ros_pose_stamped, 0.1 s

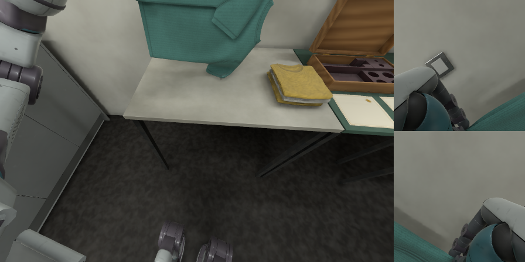R 909 -25 335, 33 6 -94, 92 20 34, 0, tips 21 49 153, 32 64 155, 7 55 151. L 823 397 337, 34 7 -94, -92 -19 -35, 0, tips 20 -46 153, 30 -63 155, 6 -61 153. Base. Head 17 57. Camera 246 21 410, 52 16 -84, 29 -96 0
right_pose: {position: {x: 0.9094, y: -0.0252, z: 0.3346}, orientation: {x: 0.618, y: 0.767, z: 0.130, w: 0.113}}
right_gripper: {position: 0.0000}
right_thumb: {thumb_x: 0.0214, thumb_y: 0.0493, thumb_z: 0.1530}
right_index: {index_x: 0.0319, index_y: 0.0644, index_z: 0.1554}
right_middle: {middle_x: 0.0075, middle_y: 0.0548, middle_z: 0.1515}
left_pose: {position: {x: 0.8225, y: 0.3973, z: 0.3372}, orientation: {x: -0.764, y: 0.621, z: -0.111, w: 0.136}}
left_gripper: {position: 0.0000}
left_thumb: {thumb_x: 0.0204, thumb_y: -0.0459, thumb_z: 0.1532}
left_index: {index_x: 0.0302, index_y: -0.0635, index_z: 0.1552}
left_middle: {middle_x: 0.0058, middle_y: -0.0608, middle_z: 0.1533}
base: {forward: 0.0000, left: 0.0000, turn_left: 0.000}
head: {pan: 0.297, tilt: 0.992}

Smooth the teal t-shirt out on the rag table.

right_pose: {position: {x: 0.9285, y: -0.0213, z: 0.3152}, orientation: {x: 0.618, y: 0.767, z: 0.132, w: 0.114}}
right_gripper: {position: 0.0002}
right_thumb: {thumb_x: 0.0257, thumb_y: 0.0810, thumb_z: 0.1384}
right_index: {index_x: 0.0281, index_y: 0.0411, index_z: 0.1444}
right_middle: {middle_x: 0.0073, middle_y: 0.0509, middle_z: 0.1491}
left_pose: {position: {x: 0.8420, y: 0.4014, z: 0.3173}, orientation: {x: -0.764, y: 0.621, z: -0.113, w: 0.138}}
left_thumb: {thumb_x: 0.0249, thumb_y: -0.0778, thumb_z: 0.1401}
left_index: {index_x: 0.0287, index_y: -0.0396, index_z: 0.1440}
left_middle: {middle_x: 0.0067, middle_y: -0.0525, middle_z: 0.1489}
base: {forward: -0.0001, left: 0.0000, turn_left: 0.000}
